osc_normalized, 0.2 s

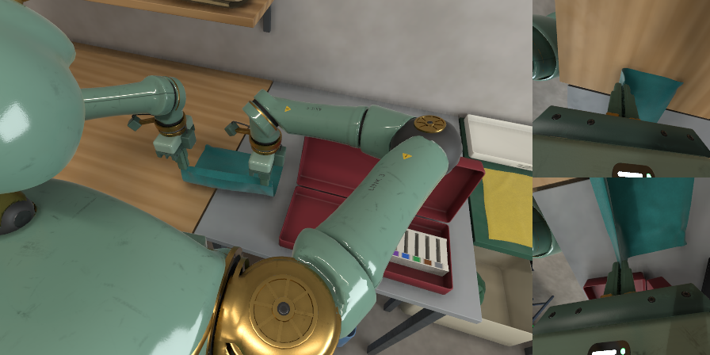R 465 -149 95, 0 0 -100, 100 -5 0, 3. L 473 70 93, -2 -1 -100, 100 -6 -2, 2. Base. Camera 9 -239 686, 61 12 -78, 20 -98 1

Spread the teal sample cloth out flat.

[0.269, -0.009, 0.039, -0.069, 0.002, 0.000, 0.91, 0.274, -0.019, 0.039, 0.004, -0.001, 0.006, 0.92, 0.000, 0.000, 0.000]
